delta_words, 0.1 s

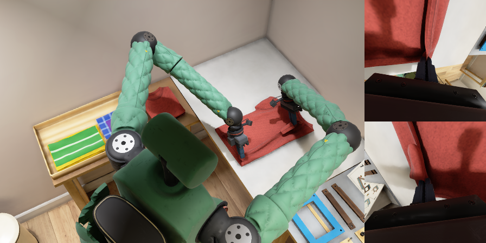R 489 1568 1084, 23 87 -43, -38 49 79, 3. L 221 1579 910, 23 87 -44, 40 -49 -77, 3. Base. Camera 1620, -3 82 57, 100 4 0

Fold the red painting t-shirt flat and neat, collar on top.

R right 1 down 1 near 1 tipaway 0 close 3 L near 2 tipaway 0 close 3 B500500500
